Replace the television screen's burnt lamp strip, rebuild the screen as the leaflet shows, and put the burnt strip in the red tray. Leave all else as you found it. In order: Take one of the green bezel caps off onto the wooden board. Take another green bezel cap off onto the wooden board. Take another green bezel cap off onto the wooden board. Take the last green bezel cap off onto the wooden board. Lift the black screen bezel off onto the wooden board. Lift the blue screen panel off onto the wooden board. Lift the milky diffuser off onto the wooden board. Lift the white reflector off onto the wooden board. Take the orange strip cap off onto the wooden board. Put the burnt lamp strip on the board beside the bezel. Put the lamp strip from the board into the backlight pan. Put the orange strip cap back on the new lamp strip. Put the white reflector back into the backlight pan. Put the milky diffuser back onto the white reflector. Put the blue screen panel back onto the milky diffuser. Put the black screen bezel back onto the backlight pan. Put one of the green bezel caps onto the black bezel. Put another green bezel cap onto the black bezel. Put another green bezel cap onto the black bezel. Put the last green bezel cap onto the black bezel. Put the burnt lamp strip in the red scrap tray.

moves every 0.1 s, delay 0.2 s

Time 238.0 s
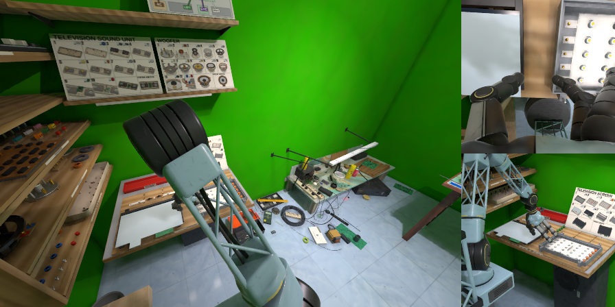C532 R430685400490597522592501540055t500460676i530624657m500538678r470625657e467530315

R466500469505500502500
R466500469505500502500
R465500467506500502500e484506462
R463499465507500502500e485506460
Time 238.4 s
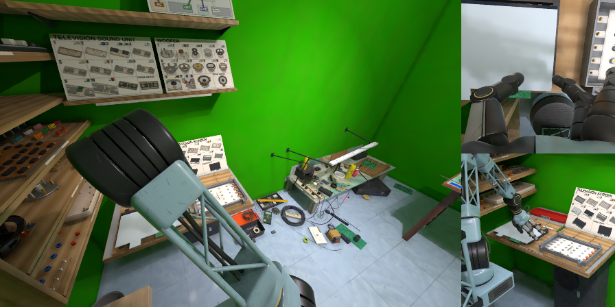C532 R414685386487594531592500540055t500460676i530624657m500538678r470625657e459530299

R461499463507500502500e484509457
R459500462507500502500e482513453
R459503464507500502500e480518450
R461504466506500502500
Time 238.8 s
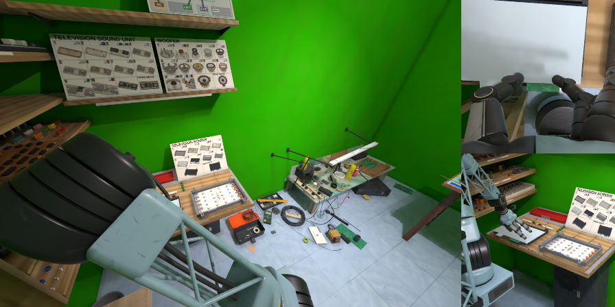C532 R399684371484591539592499540055t500460676i530624657m500538678r470625657e452533283

R467505471506500502500
R474507477505500502500
R482508484503500501500
R489507492502500500500
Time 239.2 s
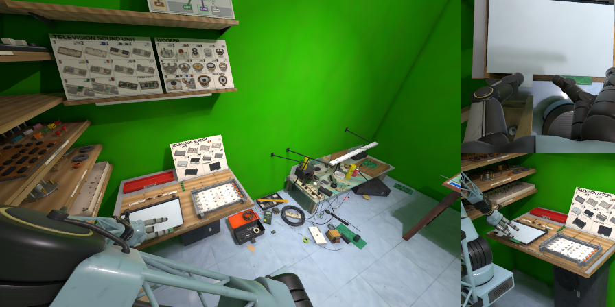C532 R383686357482587547592498539055t500460676i530624657m500538678r470625657e444541262

R496505496
hold
R500500500500500501500
hold
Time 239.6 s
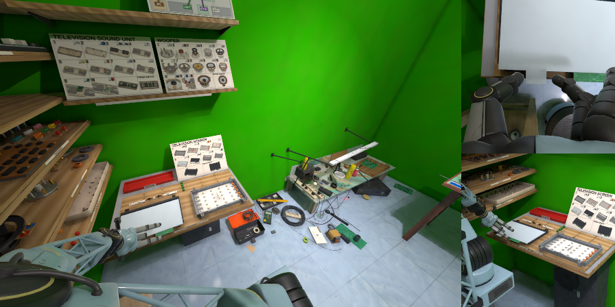C532 R377689352482585550592497539055t500460676i530624657m500538678r470624657e440547254

hold
R501503500
R500508499
R500514499
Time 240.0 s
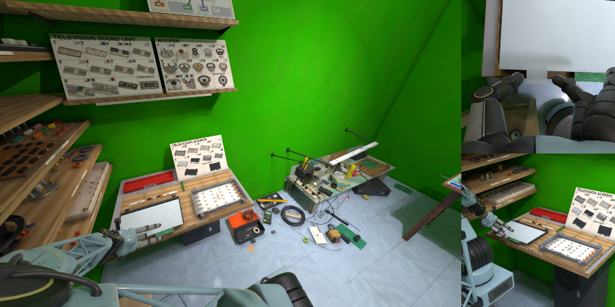C532 R377689352481585550592498539055t500460676i530624657m500538678r470625657e440547254

R500516499
R501514500
R500509500
R500504500
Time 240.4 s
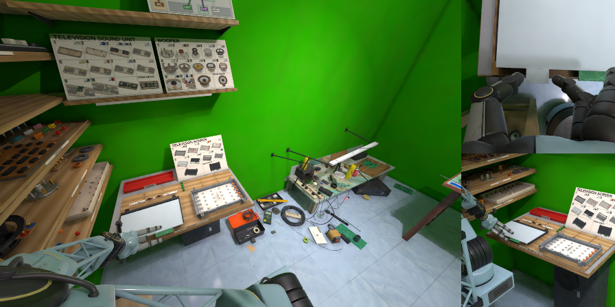C532 R377694352481585550592497539055t500460676i530624657m500538678r470624657e437551255

hold
R501500500
hold
hold
Rt500504500m500496500
